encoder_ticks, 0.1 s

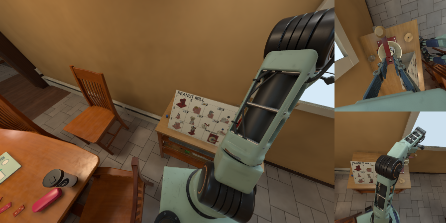R joints 18 38 -40 75 24 75 51, 451 -382 334, 0 0 -100, -95 32 0, 22. Torso joints 414. Base. Head 5 52. Camera -5 142 763, 61 5 -79, 9 -100 0
2253,2481,1596,2906,2323,2898,2625,22,414,0,0,2048,2106,2639

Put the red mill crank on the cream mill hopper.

2253,2484,1596,2911,2325,2891,2629,12,414,0,0,2048,2106,2639
